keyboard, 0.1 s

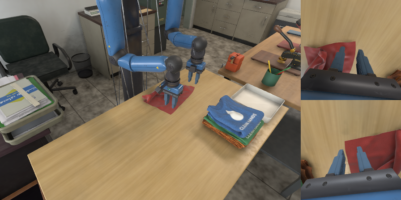R 105 594 642, 2 100 -2, -80 3 60, 32. L 258 594 846, 2 100 -2, 82 -3 -57, 32. Base. Camera 650, 0 66 75, 100 0 0

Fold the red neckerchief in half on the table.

R> d1 f11 s1 i1 e1 z5 L> f10 s1 q3 z4
